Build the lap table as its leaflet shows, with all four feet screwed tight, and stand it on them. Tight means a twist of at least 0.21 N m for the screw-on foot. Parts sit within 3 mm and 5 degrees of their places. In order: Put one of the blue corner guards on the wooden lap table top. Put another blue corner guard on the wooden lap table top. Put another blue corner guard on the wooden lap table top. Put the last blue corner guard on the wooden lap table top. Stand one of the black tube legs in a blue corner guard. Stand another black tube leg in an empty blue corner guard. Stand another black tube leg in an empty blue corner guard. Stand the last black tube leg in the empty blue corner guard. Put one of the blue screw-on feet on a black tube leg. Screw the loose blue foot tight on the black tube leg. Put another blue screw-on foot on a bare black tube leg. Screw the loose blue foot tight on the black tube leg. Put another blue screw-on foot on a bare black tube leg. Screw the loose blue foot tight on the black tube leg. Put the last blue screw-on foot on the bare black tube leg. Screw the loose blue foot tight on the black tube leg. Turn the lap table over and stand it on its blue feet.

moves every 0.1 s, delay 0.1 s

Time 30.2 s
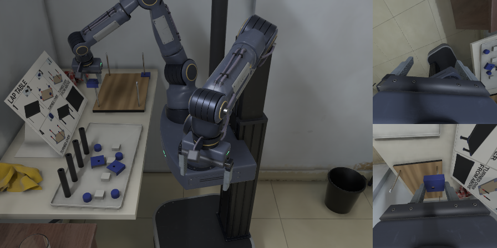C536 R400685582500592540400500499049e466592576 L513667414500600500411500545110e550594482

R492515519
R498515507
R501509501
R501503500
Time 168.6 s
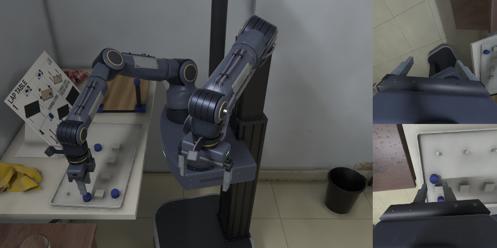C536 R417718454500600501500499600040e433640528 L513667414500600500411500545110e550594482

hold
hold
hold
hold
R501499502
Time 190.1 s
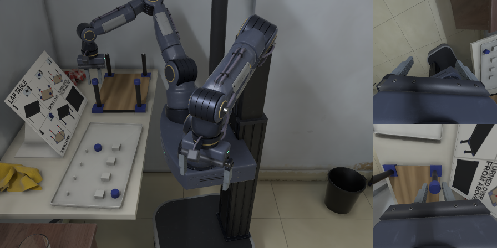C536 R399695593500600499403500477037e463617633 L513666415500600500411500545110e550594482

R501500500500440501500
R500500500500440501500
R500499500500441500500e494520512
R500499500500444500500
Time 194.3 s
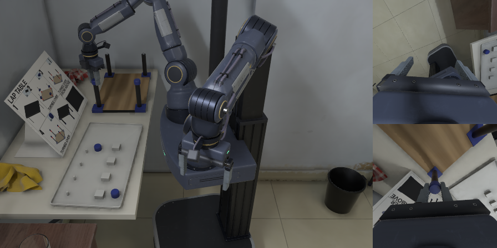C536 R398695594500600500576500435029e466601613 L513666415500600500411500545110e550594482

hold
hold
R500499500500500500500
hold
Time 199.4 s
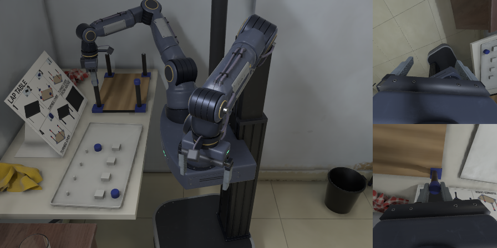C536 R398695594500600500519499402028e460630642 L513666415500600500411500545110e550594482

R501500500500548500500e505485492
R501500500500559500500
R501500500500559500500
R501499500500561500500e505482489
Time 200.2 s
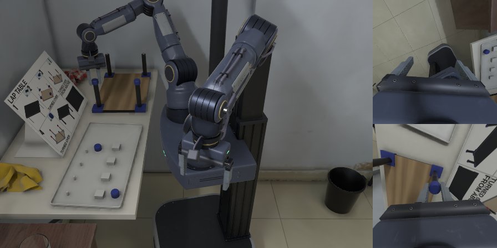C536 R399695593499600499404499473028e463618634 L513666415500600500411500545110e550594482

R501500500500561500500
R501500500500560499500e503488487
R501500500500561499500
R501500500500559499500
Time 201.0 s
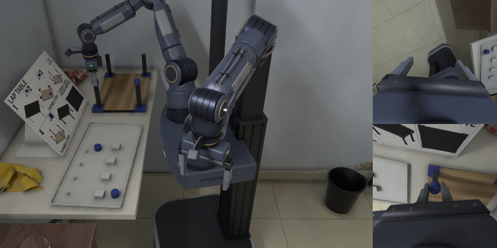C536 R398695593500600501487499599028e465608623 L513666415500600500411500545110e550594482

R502500500499560500500
R501500499499560500500
R501500499500560500500
R501500499500560500500
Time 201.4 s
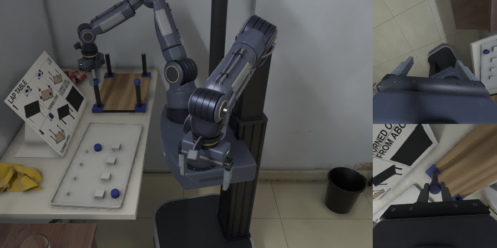C536 R398695593500600500566499575028e465605619 L513666415500600500411500545110e550594482

R501500499500559500500e501496494
R501499499500561500500
R501499500500560500500
R501500499500560500500
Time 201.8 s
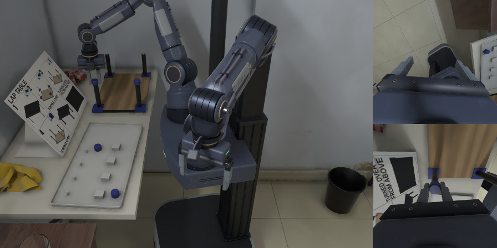C536 R398695593501600500600499500028e465603616 L513666415500600500411500545110e550594482

R501500499500557500500
R500500499500544500500e500498498
R500500499500527500514
R500500500500513500509
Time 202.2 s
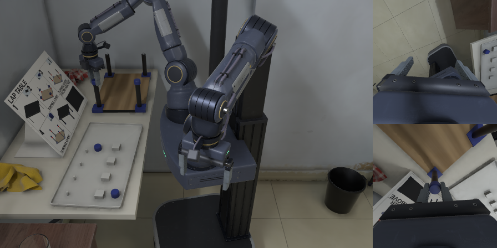C536 R398695594501600500576499435028e465601613 L513666415500600500411500545110e550594482

hold
hold
hold
hold
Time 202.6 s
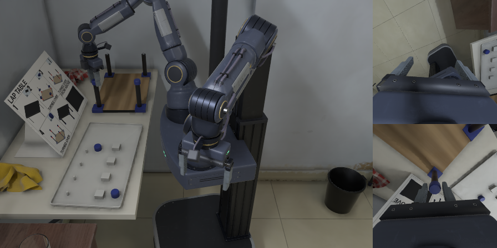C536 R398695593501600500571499430037e465601613 L513667415500600500411500545110e550594482

R501499500
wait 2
R501499500500477500500
R501500500500453500500
R501500500500441500500
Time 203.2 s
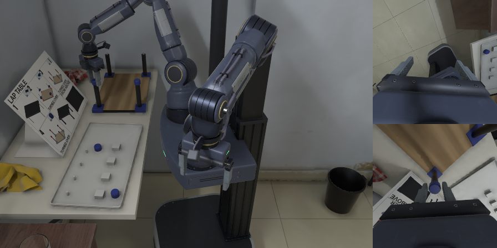C536 R398695593501600500584499445037e465601613 L513666415500600500411500545110e550594482

R500500499499439500500e500505509
R500500500499439500500
R501500501500441500500
R501499500500440501500e500505509
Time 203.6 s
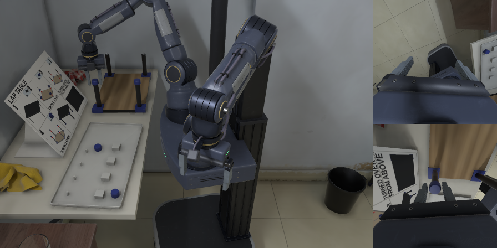C536 R398695593501600500596499527037e465603616 L513666415500600500411500545110e550594482

R501499500500440500500
R501500500500441500500
R500500500500440500500
R501499500500440500500e499507510
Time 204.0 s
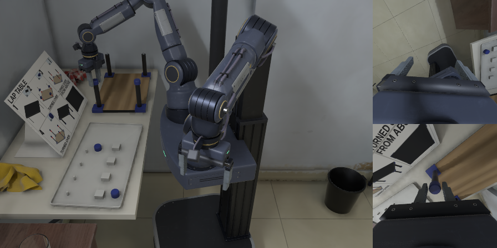C536 R398695593500600500543500590037e465605620 L513666415500600500411500545110e550594482

R501499500500440500500
R501499500500441500500
R501500500500439500500e498510512
R500500500500440500500
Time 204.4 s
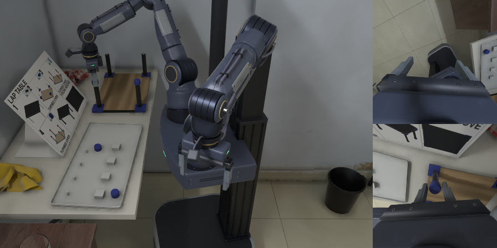C536 R399695593500600500460500591037e465608623 L513666415500600500411500545110e550594482

R500500501500441500500
R500499500500441501500e498512513
R501499499500440501500
R501500500500441500500
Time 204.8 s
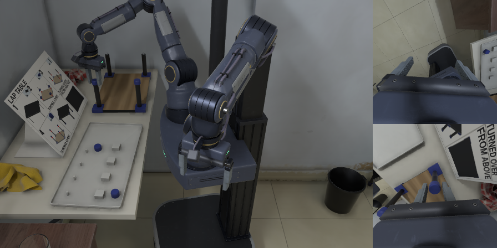C536 R399695593500600500405500531037e464612629 L513666415500600500411500545110e550594482

R500500500500440500500e495516514
R500500500500439500500
R501500500500439500500
R501500500500440500500e495518513
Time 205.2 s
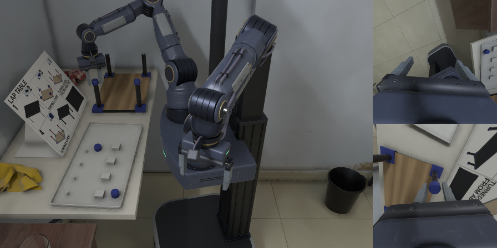C536 R399695594500600499415500448037e463619634 L513666415500600500411500545110e550594482

R501500500500440500500
R501499500500441501500
R501499500500444501500e495519510
R501499499500457500500
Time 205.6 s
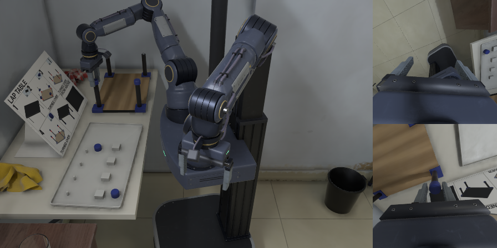C536 R399695594500600499483499402037e461626639 L513666415500600500411500545110e550594482

R500500500500472500483
R500499500500486500500
hold
hold
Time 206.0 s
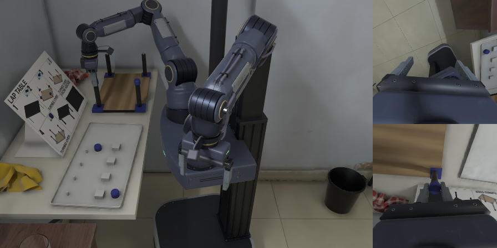C536 R398695594500600499519499402029e460630642 L513666415500600500411500545110e550594482

hold
hold
R501499500500524500500
R501499500500547500500e504485492
R502499500500558500500
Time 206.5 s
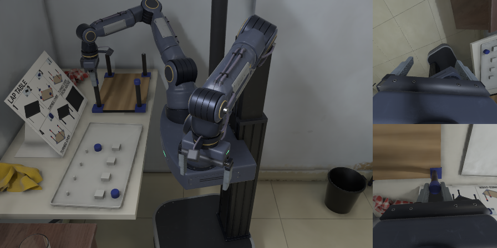C536 R398695594500600499497499400029e460629641 L513666415500600500411500545110e550594482

R502499500500559500500
R502499500500560500500e505482488
R502499500500561500500
R502499500500560500500
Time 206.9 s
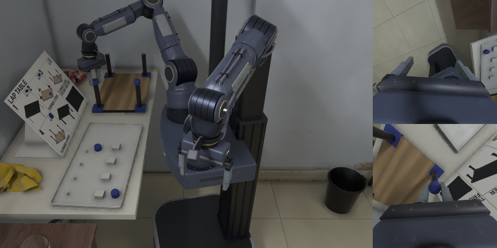C536 R399695594500600500423499436029e462621636 L513667415500600500411500545110e550594482

R502499500500560500500e504484487
R501499500500559500500
R501499500500560500500
R501499500500561500500
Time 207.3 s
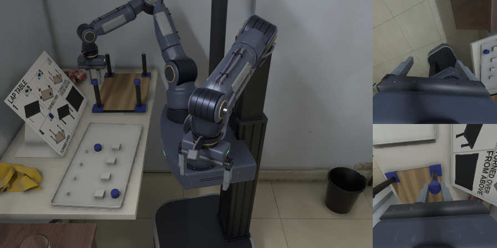C536 R399695593499600500401499515029e464615631 L513666415500600500411500545110e550594482

R501499500500560500500e502489489
R501499499500560500500
R501499499500560500500
R501499499500560500500
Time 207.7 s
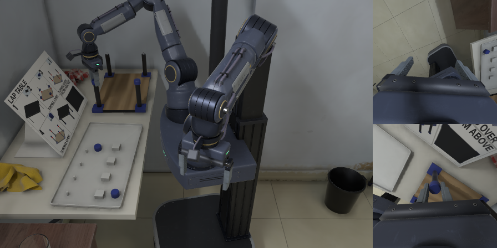C536 R399695593500600500447499585029e464610626 L513666415500600500411500545110e550594482

R501499499500560500500e502494491
R501499499500560500500
R501499499500560500500
R501499499500560500500
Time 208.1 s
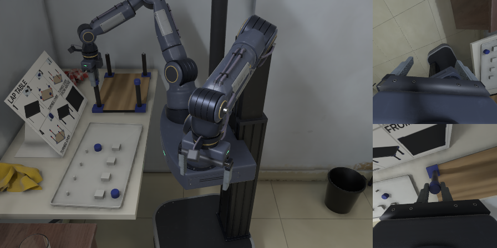C536 R398695593500600501529499596029e465606621 L513666415500600500411500545110e550594482

R501499499500559500500
R501499500500561500500e501495494
R500499500500561500500
R500500501500563501500
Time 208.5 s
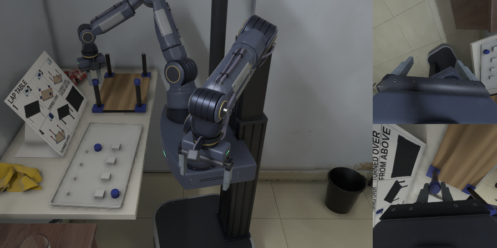C536 R398695593501600500590499543030e465604617 L513666415500600500411500545110e550594482

R501500501500561500500
R501500500500560500500
R501500501500559499500e500498495
R501500501500546500500
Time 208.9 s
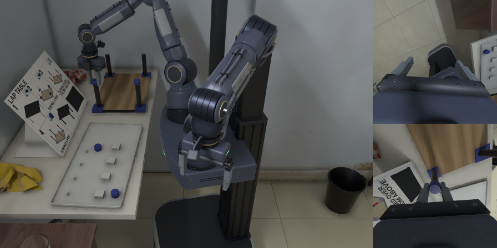C536 R398696593500600500592500460030e465602614 L513667415500600500411500545110e550594482

R501500500500530500500
R501500500500515500500
hold
hold
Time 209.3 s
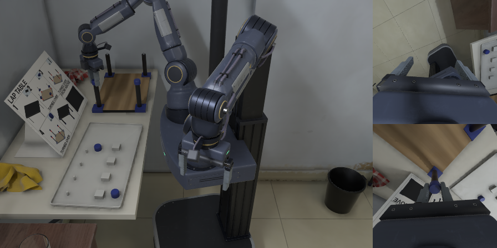C536 R398696593500600499571500430029e465601613 L513666415500600500411500545110e550594482

R502500500500500500515
R502500500500500500511
hold
hold
hold
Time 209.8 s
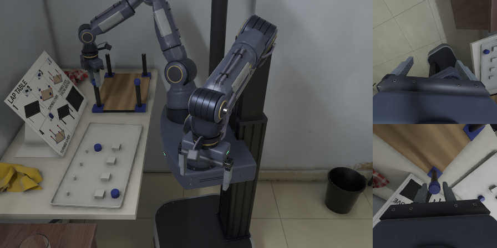C536 R398696593500600499571499430044e465601613 L513667415500600500411500545110e550594482

R500499500
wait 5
R501499500500500500481
hold
hold
hold
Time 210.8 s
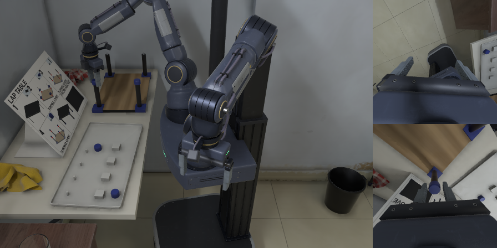C536 R398696593500600499571500430036e465601613 L513666415500600500411500545110e550594482

hold
hold
R500500500500505500500
R500500500500512500490
R500500500500517500500
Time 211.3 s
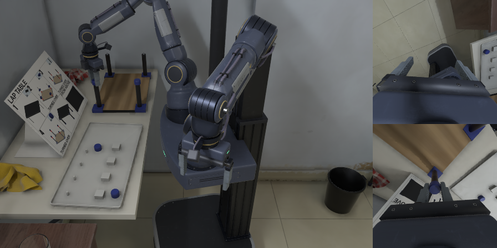C536 R398696593500600499570500429029e465601613 L513666415500600500411500545110e550594482

R500499500500517500500
R501499500500513500500
hold
hold
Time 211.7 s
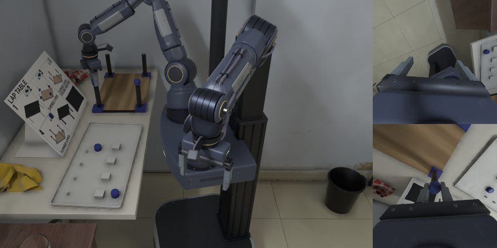C536 R398696593500600499554499416029e465601612 L513667415500600500411500545110e550594482

hold
R501499500500502500515
R501499500500502500512
hold
hold
